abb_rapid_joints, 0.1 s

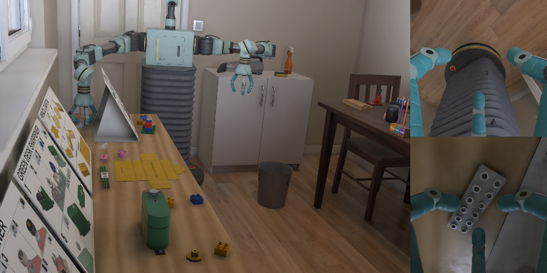R joints 76 43 -85 55 -125 97 83, 594 -422 10, -1 0 -100, 20 98 0, 48, tips 0 -32 133, 28 16 133, -28 16 132. L joints 89 83 -82 129 -125 117 1, 331 394 156, 0 0 -100, 99 -11 0, 76, tips 0 46 147, 39 -23 147, -40 -23 146. Torso joints 253. Base. Camera 2674 -160 598, -95 15 -29, 13 99 7
T_ROB_R: MoveAbsJ [76.1,43.5,-84.7,54.7,-125.1,97.0,83.5], vmax, fine, tool0;
T_ROB_R: g_MoveTo 48.2;
T_ROB_R: Set_thumb [0.0,-32.3,132.6];
T_ROB_R: Set_index [27.6,16.2,132.6];
T_ROB_R: Set_middle [-27.7,16.0,132.4];
T_ROB_L: MoveAbsJ [89.3,82.6,-82.5,129.3,-125.3,117.3,1.2], vmax, fine, tool0;
T_ROB_L: g_MoveTo 75.8;
T_ROB_L: Set_thumb [0.0,46.2,146.7];
T_ROB_L: Set_index [39.3,-22.7,147.0];
T_ROB_L: Set_middle [-39.9,-23.0,146.3];
Set_torso [252.8];
Set_base [0.0,0.0,0.0];

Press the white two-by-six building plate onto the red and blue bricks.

T_ROB_R: MoveAbsJ [75.3,43.0,-84.5,53.9,-125.0,96.1,83.5], vmax, fine, tool0;
T_ROB_R: g_MoveTo 48.3;
T_ROB_R: Set_thumb [0.0,-32.6,132.8];
T_ROB_R: Set_index [27.9,16.0,132.0];
T_ROB_R: Set_middle [-27.6,16.0,132.7];
T_ROB_L: g_MoveTo 76.4;
T_ROB_L: Set_thumb [0.0,45.7,146.7];
T_ROB_L: Set_index [39.5,-23.0,147.0];
T_ROB_L: Set_middle [-39.3,-22.5,147.0];
